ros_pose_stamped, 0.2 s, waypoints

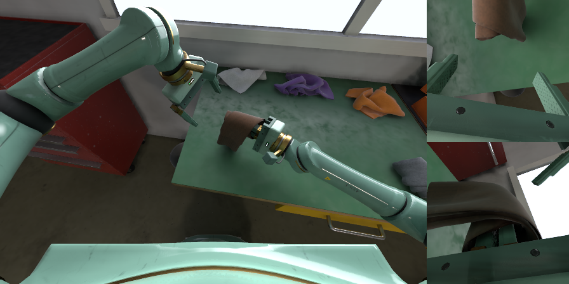R 483 -81 907, 60 80 -1, 10 -6 99, 5. L 493 23 968, 14 -40 -91, -74 57 -37, 109. Base. Head 0 57. Camera 169 0 1281, 54 0 -84, 0 -100 0
right_pose: {position: {x: 0.4827, y: -0.0813, z: 0.9071}, orientation: {x: 0.264, y: 0.660, z: 0.680, w: 0.182}}
right_gripper: {position: 0.0049}
left_pose: {position: {x: 0.4933, y: 0.0234, z: 0.9675}, orientation: {x: 0.412, y: -0.885, z: 0.216, w: 0.019}}
left_gripper: {position: 0.1088}
base: {forward: 0.0000, left: 0.0000, turn_left: 0.000}
head: {pan: 0.001, tilt: 0.999}

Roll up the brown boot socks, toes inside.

right_pose: {position: {x: 0.4826, y: -0.0814, z: 0.9071}, orientation: {x: 0.265, y: 0.659, z: 0.680, w: 0.182}}
right_gripper: {position: 0.0000}
left_pose: {position: {x: 0.4842, y: 0.0105, z: 0.9636}, orientation: {x: 0.416, y: -0.873, z: 0.254, w: -0.038}}
base: {forward: 0.0000, left: 0.0002, turn_left: 0.000}
head: {pan: 0.004, tilt: 0.997}
